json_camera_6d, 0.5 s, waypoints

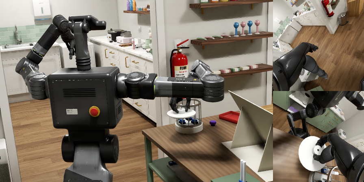R 223 92 1849, 6 97 25, -99 9 -11, 32, tips 16 24 124, 24 70 125, 6 71 125, -10 43 56, -22 42 51. L -354 -203 2130, 7 96 25, -19 26 -95, 96, tips 15 12 123, 21 -106 124, 4 -106 125, -13 -107 122, -28 -104 102. Base. Camera 1625, -7 -97 -25
{"right": {"position": [0.223, 0.092, 1.849], "rotation": [0.130, 0.240, -0.962, -0.990, 0.093, -0.110], "gripper": 0.032, "thumb": [0.016, 0.024, 0.124], "index": [0.024, 0.070, 0.125], "middle": [0.006, 0.071, 0.125], "ring": [-0.010, 0.043, 0.056], "little": [-0.022, 0.042, 0.051]}, "left": {"position": [-0.354, -0.203, 2.130], "rotation": [0.980, -0.017, -0.196, -0.185, 0.262, -0.947], "gripper": 0.096, "thumb": [0.015, 0.012, 0.123], "index": [0.021, -0.106, 0.124], "middle": [0.004, -0.106, 0.125], "ring": [-0.013, -0.107, 0.122], "little": [-0.028, -0.104, 0.102]}, "base": [0.000, 0.000, 0.000]}

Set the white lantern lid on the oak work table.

{"right": {"position": [0.226, 0.207, 1.866], "rotation": [0.025, 0.252, -0.967, -0.998, 0.069, -0.008], "gripper": 0.017, "thumb": [0.018, 0.048, 0.117], "index": [0.023, 0.060, 0.122], "middle": [0.006, 0.060, 0.121], "ring": [-0.011, 0.043, 0.055], "little": [-0.021, 0.041, 0.051]}, "left": {"position": [-0.354, -0.202, 2.131], "rotation": [0.980, -0.018, -0.197, -0.185, 0.261, -0.947], "gripper": 0.096, "thumb": [0.015, 0.012, 0.123], "index": [0.021, -0.106, 0.124], "middle": [0.004, -0.106, 0.125], "ring": [-0.013, -0.107, 0.122], "little": [-0.028, -0.104, 0.102]}, "base": [0.000, 0.000, 0.000]}
